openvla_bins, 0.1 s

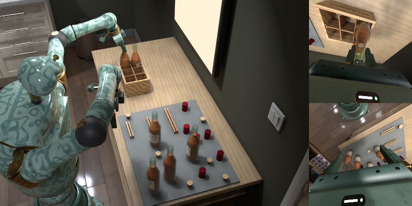R -163 49 1365, 1 72 69, -2 -69 72, 110. L -178 -318 1931, 34 61 72, -29 -66 69, 28. Base. Camera 2161, -1 -72 -69

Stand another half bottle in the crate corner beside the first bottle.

128 128 128 128 128 128 255 128 131 131 128 128 128 42 128 128 128
